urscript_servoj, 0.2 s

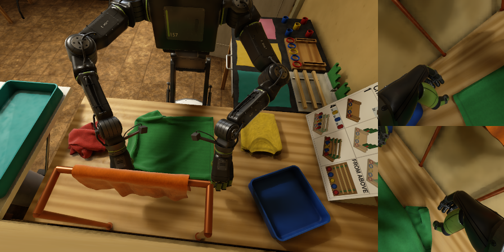R joints 91 24 -115 61 88 -30 23, 680 -137 91, 5 3 -100, 93 37 6, 30, tips 15 24 124, 21 69 125, 4 69 125, -13 70 121, -27 72 110. L joints 69 30 -76 73 45 -60 48, 650 173 75, 0 0 -100, -100 0 0, 30, tips 15 -24 124, 21 -70 125, 4 -70 125, -13 -70 122, -28 -72 109. Torso joints 430. Base. Camera 867 92 812, -51 -5 -86, -10 100 0
servoj([1.5801, 0.4216, -2.0053, 1.0599, 1.5322, -0.5229, 0.3944]) # right
rq_move(175) # right
set_thumb([0.015, 0.024, 0.124]) # right
set_index([0.021, 0.069, 0.125]) # right
set_middle([0.004, 0.069, 0.125]) # right
set_ring([-0.013, 0.070, 0.121]) # right
set_little([-0.027, 0.072, 0.110]) # right
servoj([1.2048, 0.5296, -1.3265, 1.2658, 0.7858, -1.0498, 0.8425]) # left
rq_move(174) # left
set_thumb([0.015, -0.024, 0.124]) # left
set_index([0.021, -0.070, 0.125]) # left
set_middle([0.004, -0.070, 0.125]) # left
set_ring([-0.013, -0.070, 0.122]) # left
set_little([-0.028, -0.072, 0.109]) # left
set_torso([0.430])
set_base([0.000, 0.000, 0.0000])

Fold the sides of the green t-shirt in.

servoj([1.5448, 0.3940, -1.9706, 0.9956, 1.5905, -0.5385, 0.2823]) # right
rq_move(177) # right
set_thumb([0.015, 0.025, 0.124]) # right
set_middle([0.004, 0.068, 0.125]) # right
set_ring([-0.012, 0.069, 0.122]) # right
set_little([-0.027, 0.071, 0.109]) # right
servoj([1.1923, 0.5279, -1.3304, 1.2802, 0.7689, -1.0509, 0.8634]) # left
rq_move(177) # left
set_base([0.000, 0.000, -0.0001])
